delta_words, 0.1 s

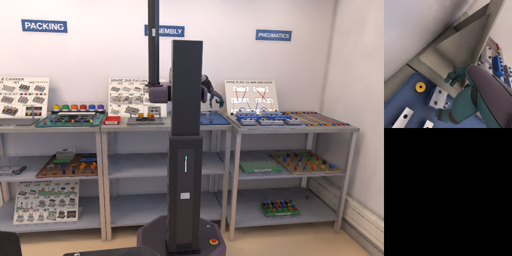R 197 404 2233, 0 100 0, 97 0 22, 58, tips 15 11 124, 24 83 126, 6 83 125, -10 40 66, -21 39 60. Base. Camera 472, 1 25 97, 100 -3 0

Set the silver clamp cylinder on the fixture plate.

R left 1 down 3 open 1t500500500i500500500m500500500r500500500l501500499 B500500500
